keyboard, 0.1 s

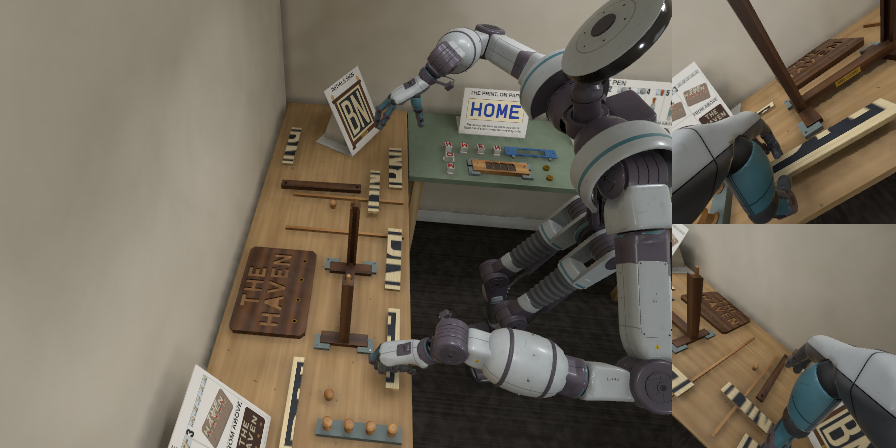R 245 912 1358, 0 100 0, -100 0 -8, 119, tips 21 -14 152, 30 130 154, 6 130 155. L 185 1209 599, -1 100 0, 99 1 -10, 15, tips 24 -33 133, 26 -83 135, 9 -54 81. Base. Camera 1994, 2 72 69, 100 -2 0

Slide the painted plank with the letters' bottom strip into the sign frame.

L> r1 x15 middle 0 -1 -1
